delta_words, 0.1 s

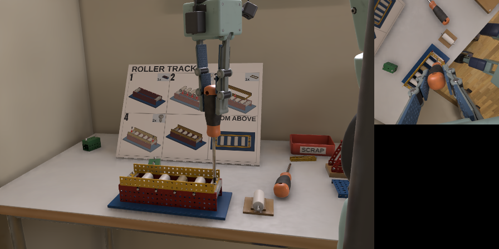R 47 123 625, 1 100 1, 65 0 -76, 31. Base. Camera 347, -1 26 97, 100 3 0

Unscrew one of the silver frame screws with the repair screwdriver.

R down 5 near 2 tipnear 1 ccw 29 close 9 B500500500
